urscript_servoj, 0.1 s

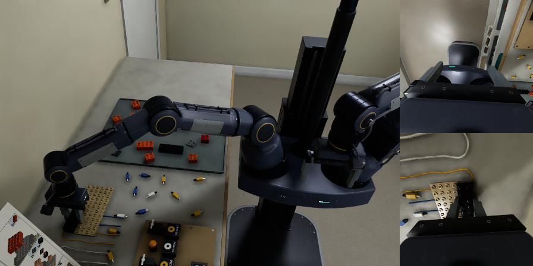R joints 56 53 -9 37 -3 72 -60, 361 -742 23, 0 0 -100, 0 -100 0, 31. L joints -42 20 10 100 -16 77 58, 308 -21 264, 0 0 -100, 0 -100 0, 110. Torso joints 480. Base. Camera 945 -304 906, -77 -7 -64, -12 99 4
servoj([0.9788, 0.9281, -0.1589, 0.6544, -0.0450, 1.2513, -1.0499]) # right
rq_move(184) # right
servoj([-0.7384, 0.3443, 0.1707, 1.7413, -0.2767, 1.3513, 1.0077]) # left
rq_move(0) # left
set_torso([0.480])
set_base([0.000, 0.000, 0.0000])

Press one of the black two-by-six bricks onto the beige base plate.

servoj([0.9775, 0.9403, -0.1602, 0.6317, -0.0462, 1.2718, -1.0474]) # right
rq_move(147) # right
servoj([-0.7381, 0.3447, 0.1705, 1.7427, -0.2769, 1.3496, 1.0077]) # left
set_base([0.000, 0.000, 0.0005])
